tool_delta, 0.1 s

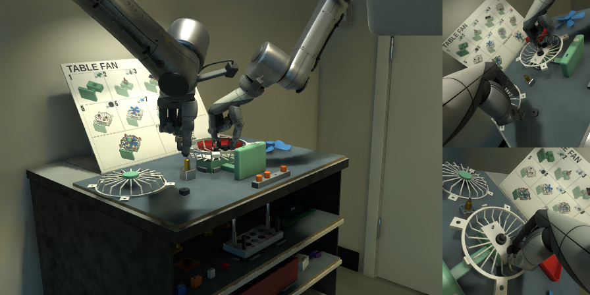R 4 284 1148, -1 100 -1, -94 0 34, 10, tips 15 32 134, 17 67 136, 7 49 68, -11 46 60. L -83 234 927, 0 100 0, 33 0 -94, 17, tips 15 -27 134, 16 -74 136, 7 -47 80, -11 -43 71. Camera 346, 0 25 97, 100 2 0

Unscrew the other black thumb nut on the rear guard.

R501499498500499560501t500499500i500502500m500500500r500500500 L500500500500500500501t499500500i500500500m500500500r500499500
